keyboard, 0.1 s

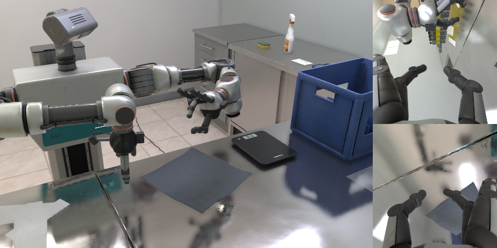R -182 605 898, -1 100 1, -14 -1 99, 35, tips 0 -27 145, 23 97 134, 0 25 147, -23 97 134. L 15 478 979, -54 13 -83, 23 97 1, 35, tips 0 28 145, 23 -100 132, 0 -25 146, -23 -100 132. Base. Camera 730, 0 44 90, 100 1 0

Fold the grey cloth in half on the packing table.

R> f7 w2 q4 L> a22 f22 w12 i1 e7 l7
